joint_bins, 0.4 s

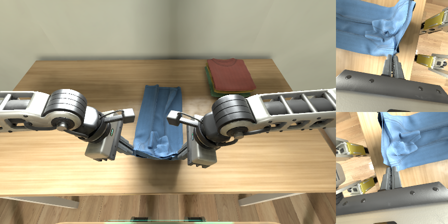R joints 66 41 -95 132 -119 66 6, 271 -41 899, 0 36 -93, 100 -5 -1, 3. L joints 70 57 -99 134 -112 59 -15, 285 115 896, 0 -35 -93, -100 4 -2, 4. Torso joints 462. Base. Head 0 54. Camera 113 0 1325, 58 0 -81, 0 -100 0

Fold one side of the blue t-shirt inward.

148 131 139 116 164 126 108 6 151 125 136 115 166 134 111 6 128 128 128 128 128 128
